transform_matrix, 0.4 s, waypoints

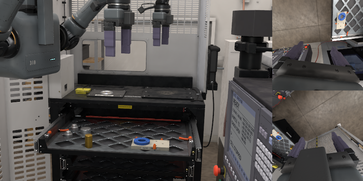R 579 -275 1628, 0 0 -100, 0 -100 0, 94. L 554 178 1627, 0 0 -100, 0 100 0, 94. Base. Camera 1046 -1228 1726, -38 90 -20, 92 40 2
right matrix: 1.000 0.000 0.004 0.579 0.000 -1.000 0.003 -0.275 0.004 -0.003 -1.000 1.628; gripper: 0.094
left matrix: -1.000 0.000 -0.001 0.554 0.000 1.000 0.002 0.178 0.001 0.002 -1.000 1.627; gripper: 0.094
base: 0.000 0.000 0.000

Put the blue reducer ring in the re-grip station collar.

right matrix: 1.000 0.000 0.003 0.579 0.000 -1.000 0.001 -0.276 0.003 -0.001 -1.000 1.628
left matrix: -1.000 0.000 0.000 0.554 0.000 1.000 0.000 0.178 0.000 0.000 -1.000 1.627
base: -0.005 0.011 -0.055
